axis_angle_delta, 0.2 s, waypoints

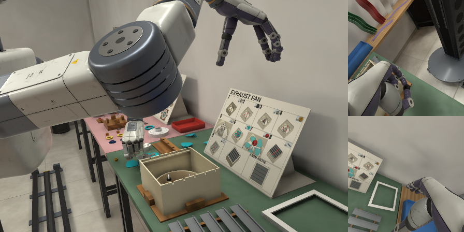R 622 -123 1260, 0 0 -100, 100 0 0, 96, tips 15 -12 123, 21 106 124, 4 106 125, -13 107 122, -28 104 102. L 338 260 886, 0 -3 -100, 27 96 -3, 3, tips 18 -33 106, 19 -59 108, 7 -45 63, -10 -42 56, -22 -41 51. Base. Camera 353 -762 1346, 14 95 -29, 98 -17 -8

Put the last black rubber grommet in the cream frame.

right position: 0.0 0.0 0.0; thumb: 0.0 0.0 0.0
left position: 6.2 -4.2 5.2; rotation: -0.11 0.02 0.99 4.9; gripper: 0.0; thumb: 0.0 -0.3 -0.1; index: 0.1 0.5 -0.2; middle: 0.0 0.0 0.0; ring: 0.0 0.1 0.1; little: 0.1 0.1 0.0
base: 0.0 0.0 0.0
